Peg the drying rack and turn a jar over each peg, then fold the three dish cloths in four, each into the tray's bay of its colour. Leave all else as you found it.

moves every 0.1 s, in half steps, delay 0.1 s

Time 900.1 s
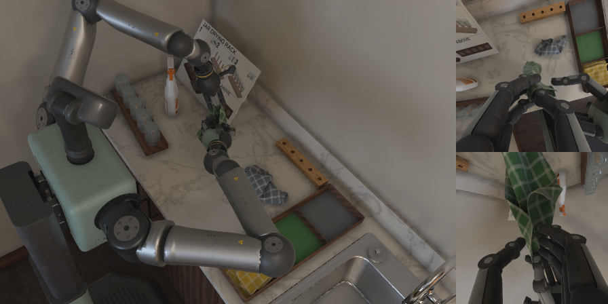C550 R510774503503534594400500504020t500480645i523519647m500518647r477518647e540736367 L507761516530595509528500404000t500502643i523505644m500488649r477504644e411683528

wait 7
Rt500503500i500496500m500496500r500496500
Rt500505500i500494500m500494500r500494500
Rt500505500i500494500r500494500
Rt500505500i500494500m500494500r500494500
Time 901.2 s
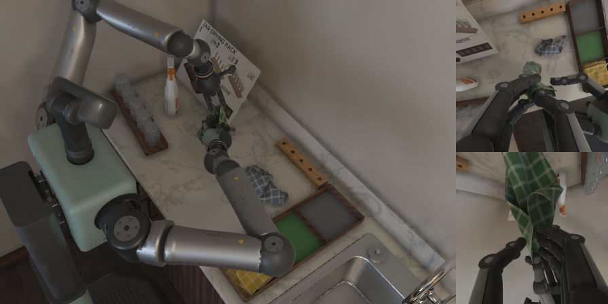C550 R511774503503534594400500504016t500482645i523516647m500516647r477516647e540737367 L507761516530595509528500404000t500502643i523505644m500488649r477504644e411683528

Rt500505500i500494500m500494500r500494500
Rt500505500i500494500m500494500r500494500
Rt500505500i500494500m500494500r500493500
Rt500505500i500495499m500495499r500495499
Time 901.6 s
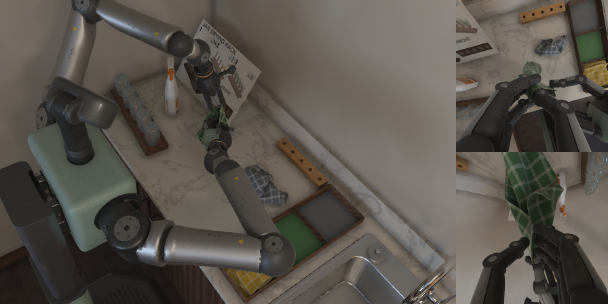C550 R511774503503534594400500504004t500488645i523509647m500509647r477509647e540737367 L507761516530595509528500404000t500502643i523505644m500488649r477504644e411683528

Rt500506499i500494499m500494499r500494499
Rt500507499i500494499m500492499r500495499
Rt500504498i500499499m500496498r500499499
Rt500508497i500498499m500493497r500497499
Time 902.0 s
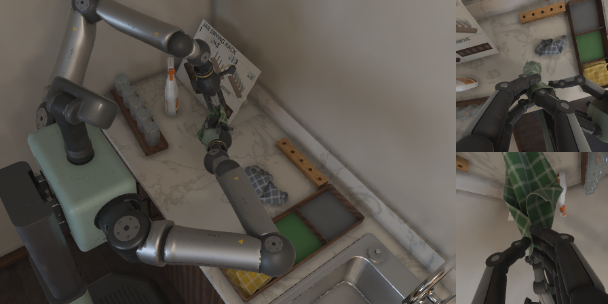C550 R511774503503534594400500504001t500489646i523503647m500508648r477503647e540737367 L507761516530595509528500404000t500502643i523505644m500488649r477504644e411683528

Rt500512495i500497499m500491496r500496498
hold
hold
hold
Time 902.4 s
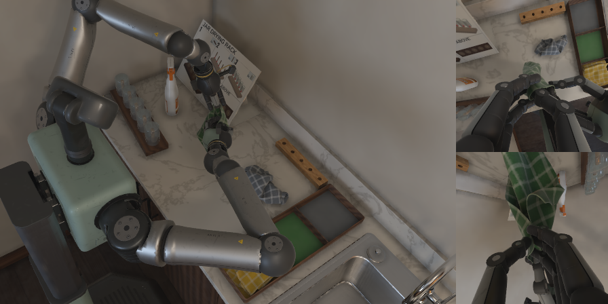C550 R511774503503534594400500504000t500491646i523500646m500509649r477501646e540737367 L507761516530595509528500404000t500502643i523505644m500488649r477504644e411683528

hold
hold
hold
hold
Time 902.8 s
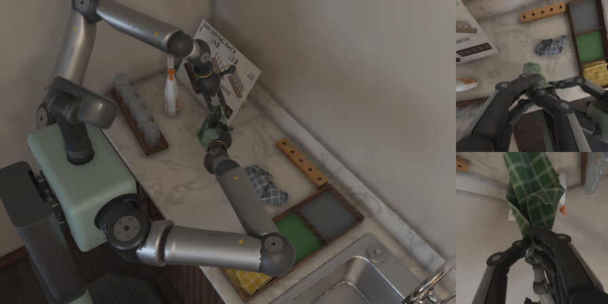C550 R511774503503534594400500504000t500491646i523499645m500509649r477501646e540737367 L507761516530595509528500404000t500502643i523505644m500488649r477504644e411683528

hold
hold
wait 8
L497498501t500494497i500498501m500511495r500498500
Rt500509496 L496498503t500505500i500488503m500502497r500489502
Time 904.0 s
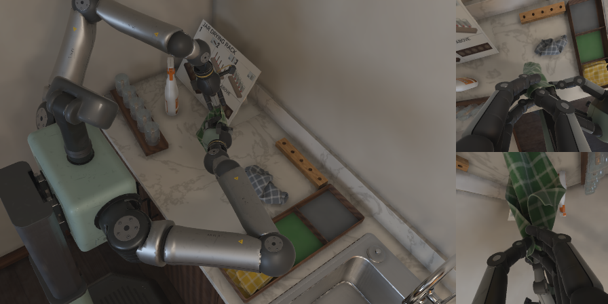C550 R511774503503534594400500504000t500492646i523499645m500510649r477501646e540737367 L507761516530595509528500404000t500502643i523505644m500488649r477504644e411683528

L494496503t500518501i500482502m500492497r500482502
L493496505t500522502i500478502m500488498r500479502
L493496505t500522501i500484500m500487499
L494496503t500513501i500486501m500492500r500486501
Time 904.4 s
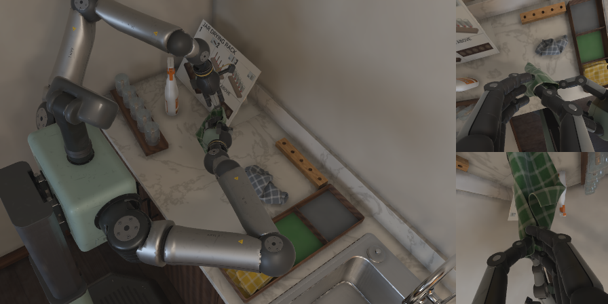C550 R511774503503534594400500504000t500492646i523499645m500510649r477500645e540737367 L506760517530595509528500404019t500517645i523487646m500481647r477487646e410683528

L494496503t500506500m500497500
L494496503t500501500
Lr500498500
Li500499500
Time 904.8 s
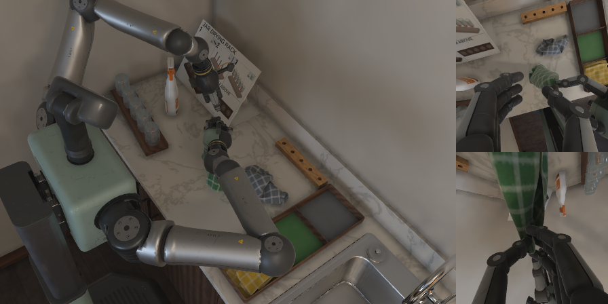C550 R511774503503534594400500504000t500492646i523499645m500510649r477499645e540737367 L505760518530595509528500404033t500526645i523477647m500476647r477476647e409683528

L497498501
hold
hold
hold
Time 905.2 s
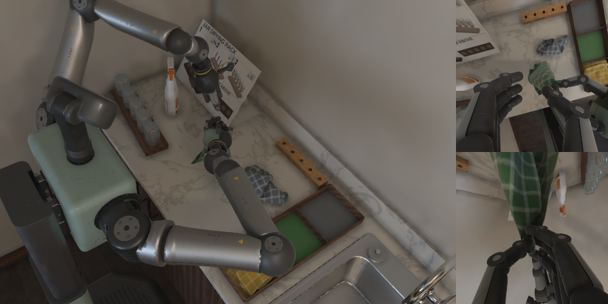C550 R511774503503534594400500504000t500492646i523499645m500510649r477499645e540737367 L505760518530595509528500404033t500526645i523476647m500476647r477476647e409683528

hold
hold
hold
hold
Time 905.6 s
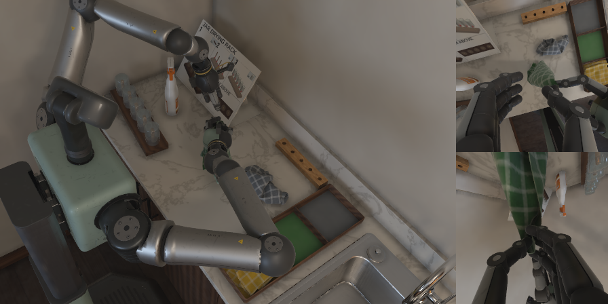C550 R511774503503534594400500504000t500492646i523499645m500510649r477499645e540737367 L505760518530595509528500404033t500526645i523476647m500476647r477476647e409683528

hold
hold
hold
hold
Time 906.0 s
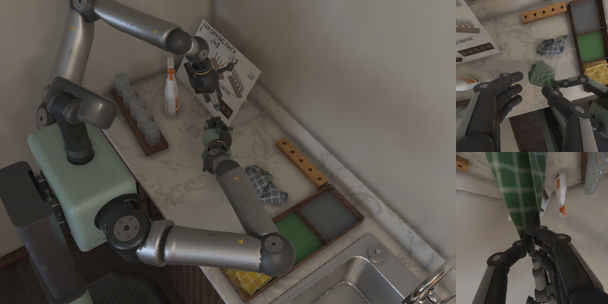C550 R511774503503534594400500504000t500492646i523499645m500510649r477499645e540737367 L505760518530595509528500404033t500526645i523476647m500476647r477476647e409683528

L492498502498498499500t500498500i500502500m500501500r500502500
L490496506495494497500t500496500i500504500m500504500r500504500
L485494510490488494500t500497499i500502499m500502500r500502499
L481494513488484493500t500499500i500502500r500501500
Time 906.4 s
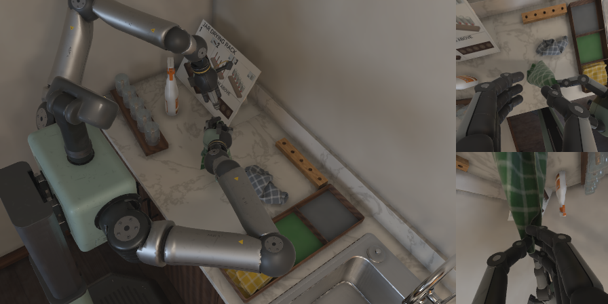C550 R511774503503534594400500504000t500492646i523499645m500510649r477499645e540737367 L504759519531595507531497405029t500524645i523479647m500477647r477478647e408683530

R497496498498500499500 L477492517483478493500t500499500r500501500
R498494495497498498500 L476492519482476492500t500496499i500503500m500502500r500503500
R500492491496496500500 L476492519481476489500t500499500i500501500m500501500r500501500
R503492486496496500500 L474492518481476489500t500498500i500502500m500501500r500501500
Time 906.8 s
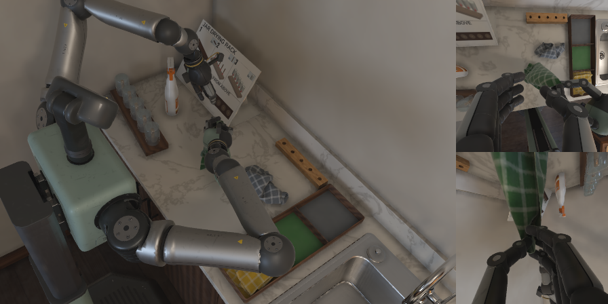C550 R511773503503535594400500503000t500492646i523499645m500510649r477499645e540736367 L500758523536593501545483412026t500522645i523480647m500479647r477480647e400687537

R504490484494494499500 L473492519480474491500t500500501i500499500m500501500
R503490483493492501500 L474494518479474493500
R505488482493492501500 L478498515479476493500
R505488482492492498500 L481504510478478494500
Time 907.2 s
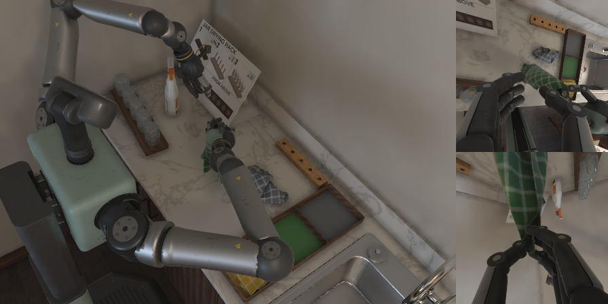C550 R512771499498539592400500498000t500492646i523499645m500510649r477499645e538734363 L495757527543590494559467426024t500521645i523480647m500480646r477480647e390694545

R505486482492492498500e492482486 L484510507474478497500
R505486482491494500500 L486516504473480499500
R504486484493494501500 L488520500472482500500
R504486484494492499500 L489524499471484502500
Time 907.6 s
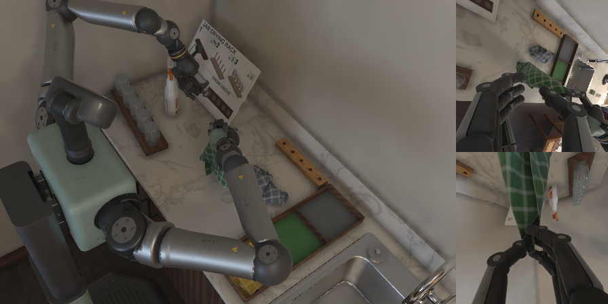C550 R513769496493545589400500492000t500492646i523499645m500510649r477499645e537731359 L492759528547587484568452445024t500521645i523480647m500480646r477480647e383701551

R505484482492492498500 L490524497471482502500
R505484482492492498500 L490522497474482501500
R503484483494492499500 L490522497474484501500
R504484484494492499500 L490524497471484502500
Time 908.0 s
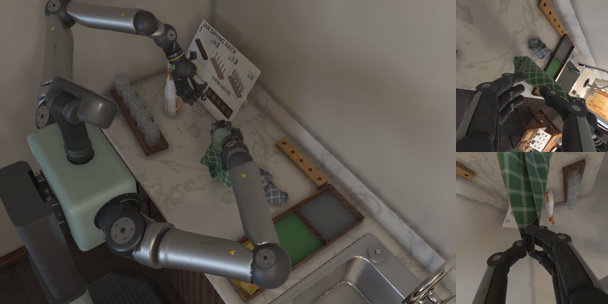C550 R515766492488550586401501486000t500492646i523499645m500510649r477499645e535729356 L490765528549583472575444466024t500521645i523480647m500480646r477480647e379710556

R504484484492494498500 L489524499471482502500e478536515
R504484484492494498500 L489524499472482500500
R503482486494492499500 L490522497472482500500
R505482487494492499500 L490524497471482502500
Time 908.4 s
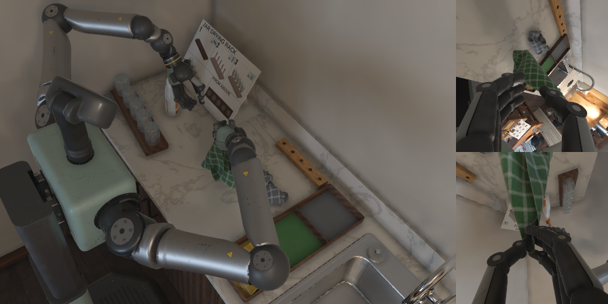C550 R516762489484555582402501480000t500492646i523499645m500510649r477499645e534726354 L489771527553575461579439492024t500521645i523480647m500480646r477480647e372721560

R506484485494494499500 L490524497471484502500
R504484484492494498500 L491524495471484502500
R504482484492492498500 L493528492470484504500
R503482486494492499500 L497530489472486505500
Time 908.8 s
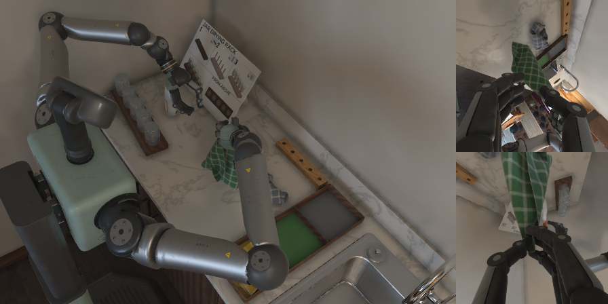C550 R517759486481559579403501475000t500492645i523499645m500510649r477499645e533725353 L487776527557567453580441513024t500521645i523480647m500480646r477480647e368728561

R503482486494494499500 L501532487471490507500
R503482486492492498500 L503532483469492510500
R505482487492492498500 L505534482469492510500
R504482489494492499500 L505534482469494510500
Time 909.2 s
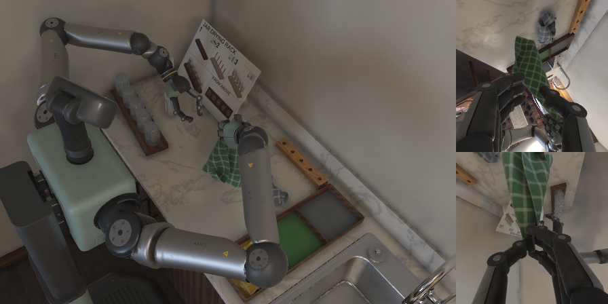C550 R518756483477563574405501470000t500492645i523499645m500510649r477499645e532722354 L488783524557559443582451531024t500521645i523480647m500480646r477480647e368734563

R502480488495492497500 L504536481469494510500
R502480488493492496500 L505536480469494510500e517520507
R502480488492492498500 L505536480469494510500e519518506
R501480489494492499500 L506534481471494511500
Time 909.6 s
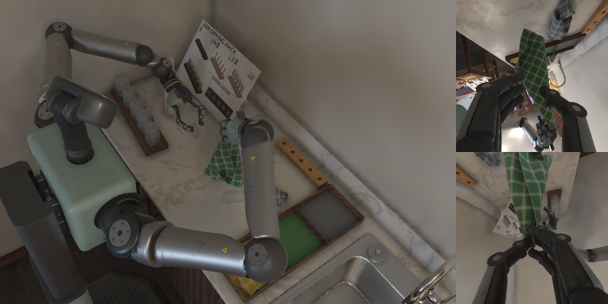C550 R519752481474567570407501464000t500492645i523499645m500510649r477499645e531719355 L490791520556548432583467545024t500521645i523480647m500480646r477480647e370739564

R501482489492492498500 L506536481469494510500
R501480489493492496500 L505536480469494510500
R500480491495492497500e493476512 L504530484474494510500
R499480493495492497500 L503526483476494510500
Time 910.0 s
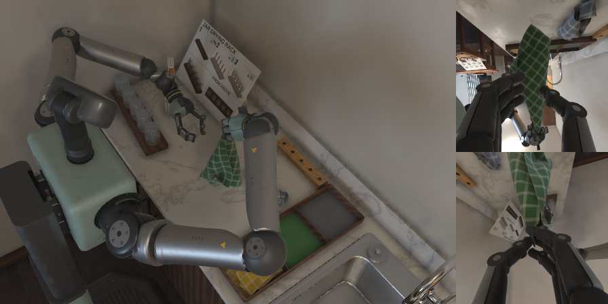C550 R520748479471571565409501458000t500492645i523499645m500510649r477499645e530715357 L491799516555536425583485554024t500521645i523480647m500480646r477480647e374745565

R499480493493492496500 L503522486480496507500
R499480493493492496500 L501520489484496505500
R500480496494494499500 L500514491489496503500
R498484495496494500500 L499508493492498502500
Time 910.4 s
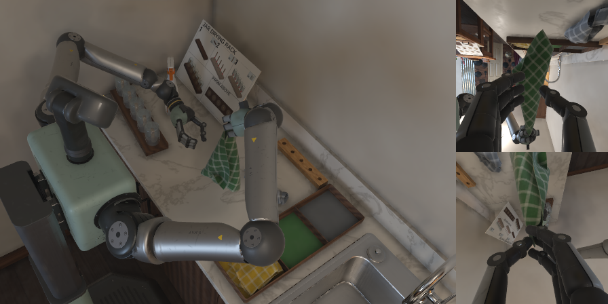C550 R520744478469574559412500453000t500492645i523499645m500510649r477499645e529710360 L492804514556528422581498558024t500521645i523480647m500480646r477480647e377750566

R498486495497494498500
R500488496497496498500 L499500497
R497490496497496498500
R497494496
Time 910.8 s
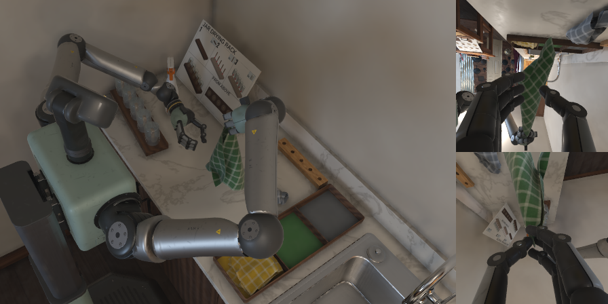C550 R520741477467576555414500449000t500492645i523499645m500510649r477499645e527706363 L492805513556526422581500558024t500521645i523480647m500480646r477480647e377752566

hold
hold
hold
hold
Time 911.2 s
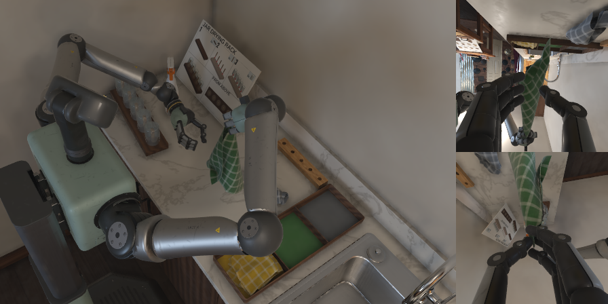C550 R520741477467577555414500449000t500492645i523499645m500510649r477499645e527706363 L492805513556526422581500558024t500521645i523480647m500480646r477480647e377752566

R499498497 L499498497
L500498496
hold
hold
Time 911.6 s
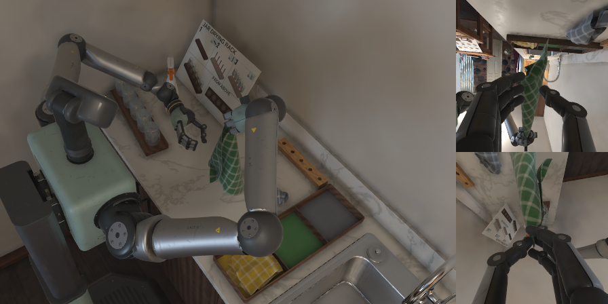C550 R520741477467577555414500449000t500492645i523499645m500510649r477499645e527706363 L493805513556526422581500558024t500521645i523480647m500480646r477480647e378752566

hold
hold
hold
hold
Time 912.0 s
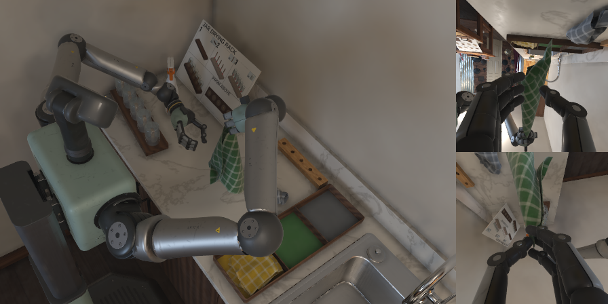C550 R520741477467577555414500449000t500492645i523499645m500510649r477499645e527706363 L493805513556526422581500558024t500521645i523480647m500480646r477480647e378752566

hold
hold
hold
hold
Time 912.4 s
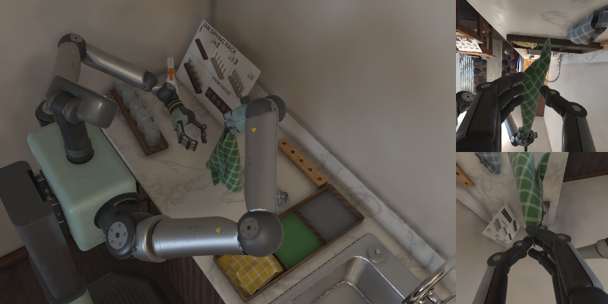C550 R520741477467577555414500449000t500492645i523499645m500510649r477499645e527706363 L493805513556526422581500558024t500521645i523480647m500480646r477480647e378752566

hold
hold
hold
hold
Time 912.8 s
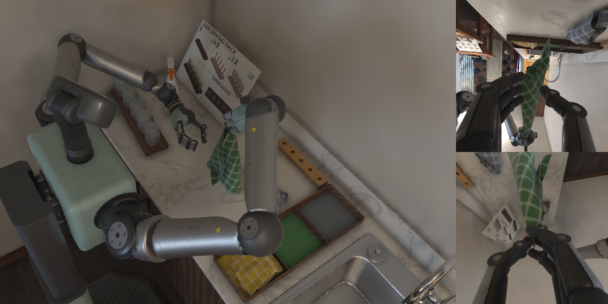C550 R520741477467577555414500449000t500492645i523499645m500510649r477499645e527706363 L493805513556526422581500558024t500521645i523480647m500480646r477480647e378752566

hold
hold
hold
hold
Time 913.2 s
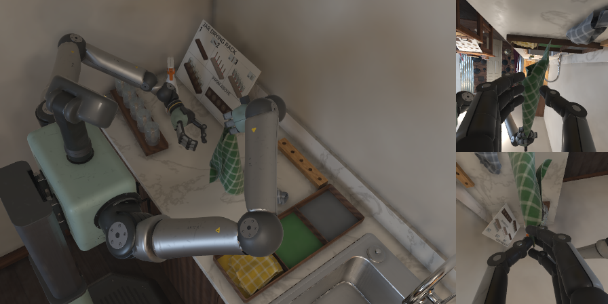C550 R520741477467577555414500449000t500493645i523499645m500510649r477499645e527706363 L493805513556526422581500558024t500521645i523480647m500480646r477480647e378752566

hold
hold
hold
hold
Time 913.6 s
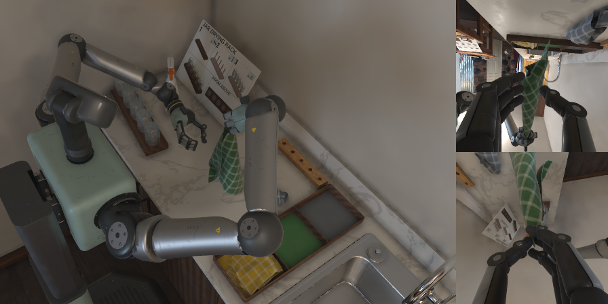C550 R520741477467577555414500449000t500493645i523499645m500510649r477499645e527706363 L493805513556526422581500558024t500521645i523480647m500480646r477480647e378752566

hold
hold
hold
hold
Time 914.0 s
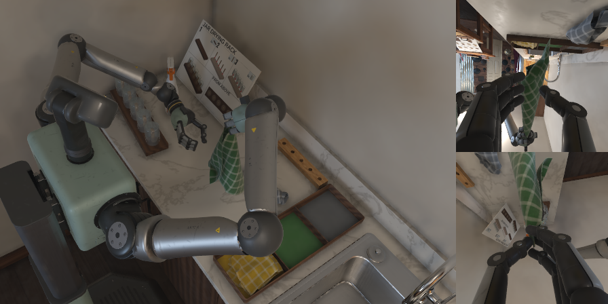C550 R520741477467577555414500449000t500493645i523499645m500510649r477499645e527706363 L493805513556526422581500558024t500521645i523480647m500480646r477480647e378752566

hold
hold
hold
hold
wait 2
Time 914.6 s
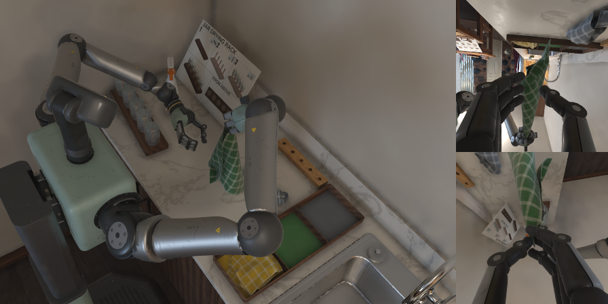C550 R520741477467577555414500449000t500493645i523499645m500510649r477499645e527706363 L493805513556526422581500558024t500521645i523480647m500480646r477480647e378752566

hold
hold
hold
hold
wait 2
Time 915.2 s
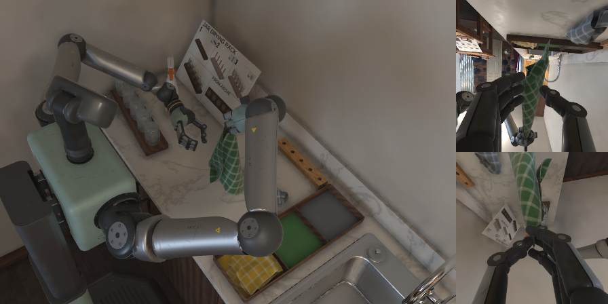C550 R520741477467577555414500449000t500493645i523499645m500510649r477499645e527706363 L493805513556526422581500558024t500521645i523480647m500480646r477480647e378752566

hold
hold
hold
hold
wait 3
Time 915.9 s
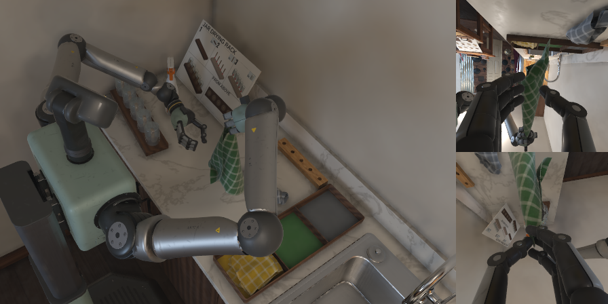C550 R520741477467577555414500449000t500493645i523499645m500510649r477499645e527706363 L493805513556526422581500558024t500521645i523480647m500480646r477480647e378752566

hold
hold
hold
hold
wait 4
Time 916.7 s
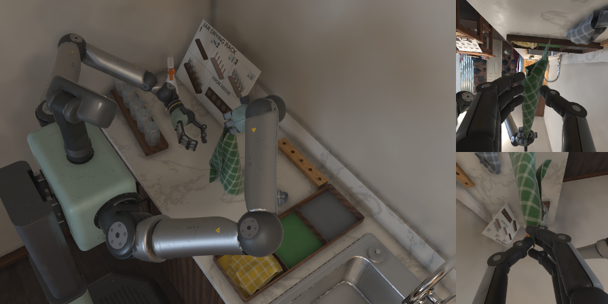C550 R520741477467577555414500449000t500493645i523499645m500510649r477499645e527706363 L493805513556526422581500558024t500521645i523480647m500480646r477480647e378752566

hold
hold
hold
hold
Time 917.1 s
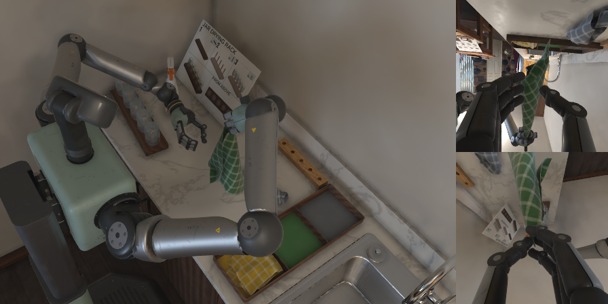C550 R520741477467577555414500449000t500493645i523499645m500510649r477499645e527706363 L493805513556526422581500558024t500521645i523480647m500480646r477480647e378752566

hold
hold
hold
hold
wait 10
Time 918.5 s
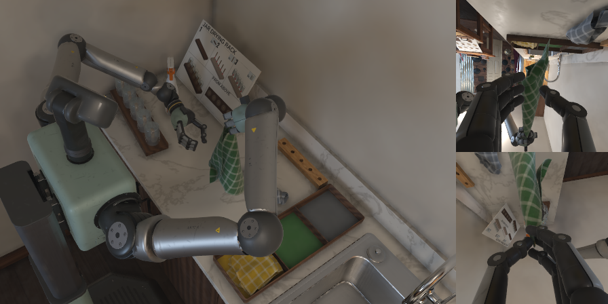C550 R520741477467577555414500449000t500493645i523499645m500511650r477499645e527706363 L493805513556526422581500558024t500521645i523480647m500480646r477480647e378752566

hold
hold
hold
hold
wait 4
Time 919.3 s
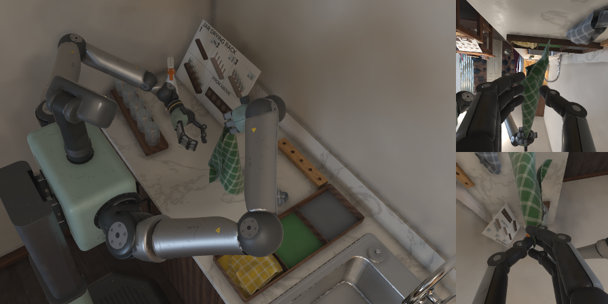C550 R520741477467577555414500449000t500493645i523499645m500511650r477499645e527706363 L493805513556526422581500558024t500521645i523480647m500480646r477480647e378752566

hold
hold
hold
hold
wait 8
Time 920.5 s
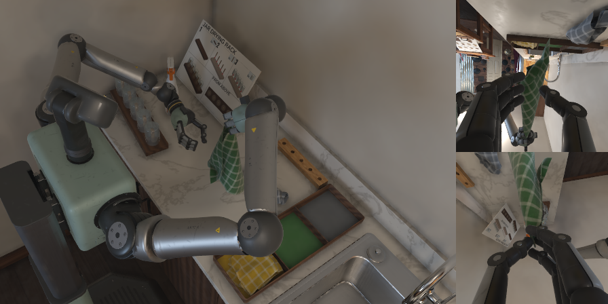C550 R520741477467577555414500449000t500493645i523499645m500511650r477499645e527706363 L493805513556526422581500558024t500521645i523480647m500480646r477480647e378752566

R497498496500506500500 L499498497502498497500t500501500i500499500m500499500r500499500
R497498496499514502500 L498498495504496493500
R497498496501522503500 L499498493507496488500
R496500495501528503500 L500496491509496484500r500499500
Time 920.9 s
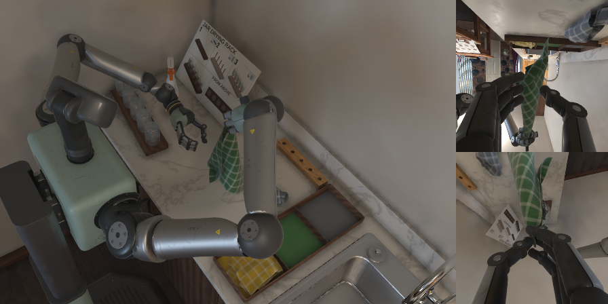C550 R520741477470577557411499455000t500493645i523499645m500511650r477499645e527706362 L493805512559526423580495560025t500522645i523479647m500479646r477480647e377752566

R496500495498532503500 L500498491509494484500
R497498496498532503500 L500498491509494484500
R497498498498532503500 L500498491509494484500
R497498498500532504500e492494493 L500498491510494483500
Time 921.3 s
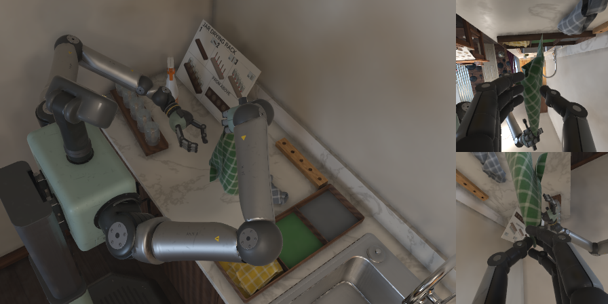C550 R520741477482576562403496477000t500493645i523499645m500511650r477499645e527708359 L494805511565524428576482562026t500522645i523479647m500479647r477479647e375753566

R497500498501532503500 L500498491510494483500
R497500498501532503500 L500498491509494484500
R497498498500530504500 L501496489509494484500
R497498496500530504500 L501498489511494485500
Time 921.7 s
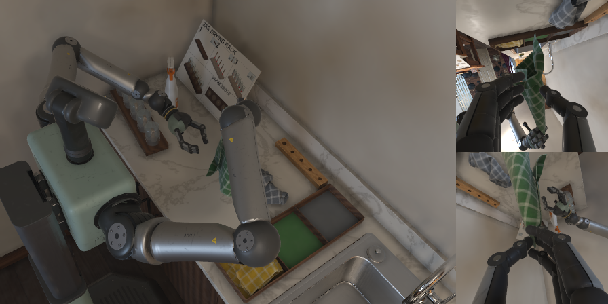C550 R520741477495576565400492501000t500493645i523499645m500511650r477499645e526706358 L494804509570520432570468563026t500522645i523479647m500479647r477479647e373754565

R497498498501532503500 L500500491512494484500e503502499
R497498498501532503500 L500498491510494483500
R497498498501530503500 L500496491509494484500
R497500496501530503500 L500498491509494484500
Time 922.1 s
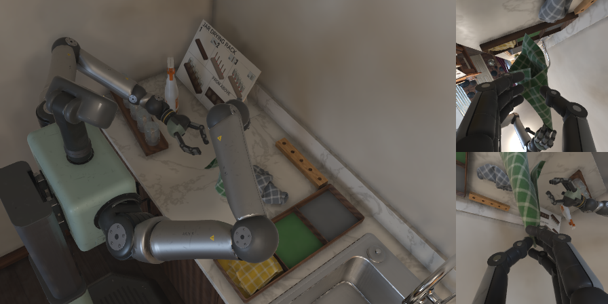C550 R520741477510576564405489528000t500493645i523499645m500511650r477499645e524703359 L495804508576516438562453563026t500522645i523479647m500479647r477479647e372756565

R497500498501532503500 L500498491509494484500
R497498498500532504500e487474518 L501500489509494484500
R497498498502532505500 L501498489510494483500
R497498498503532504500 L500498491510494483500
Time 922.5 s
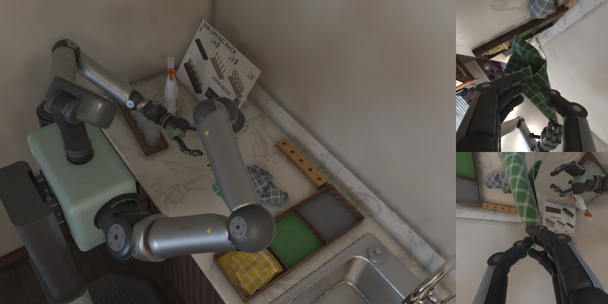C550 R520741477522577561414485550000t500493645i523499645m500511650r477499645e521698363 L496804506581511442552442562026t500522645i523479647m500479647r477479647e372758565

R497498498501532503500 L500498491509494484500
R498498499503532502500 L503498490509494484500
R498498499503530502500e484472525 L503498490510494483500
R497500496503530504500e473464524 L502498492510494483500
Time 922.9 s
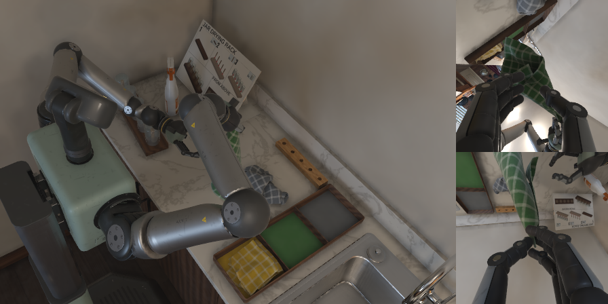C550 R520741477533576556427483566000t500493645i523499645m500511650r477499645e519694367 L496804505584506446544433560026t500522645i523479647m500479647r477479647e373760565

R497500496503532504500e465460526 L500498491509494484500
R497498496501532503500 L500498488509494484500
R497496498503532502500 L501498489509494484500
R498500499503532502500e468468532 L502500492510494483500
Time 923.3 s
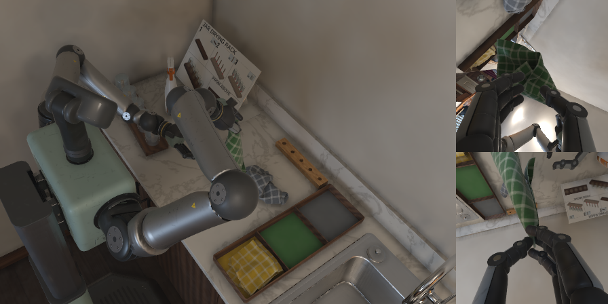C550 R519741477544576547448479583000t500493645i523499645m500511650r477499645e512685375 L497804503587499450531423556026t500522645i523479647m500479647r477479647e375764565

R501500498503532502500e457462528 L502500492510494483500
R499496497503530502500 L501498489509494484500
R497498496503526502500e464474528 L500498491508494486500
R497500496502522501500e460474521 L502498492507494488500
